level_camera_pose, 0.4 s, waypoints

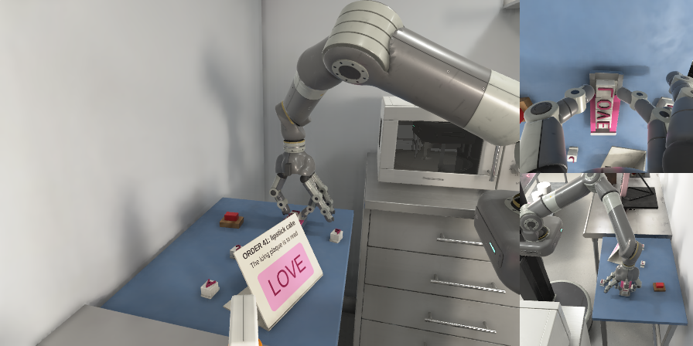R 97 403 928, 4 100 -1, 92 -4 -39, 34, tips 0 -31 175, 30 96 176, 0 26 177, -30 105 172. Base. Camera 454, -1 30 95, 100 2 0
R524601482504600499592496461034t500500500i500500500m500500500r500500500 B500500500

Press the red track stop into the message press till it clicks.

R522592482504600500592496461041t500497501i500526484m500506501r500518486
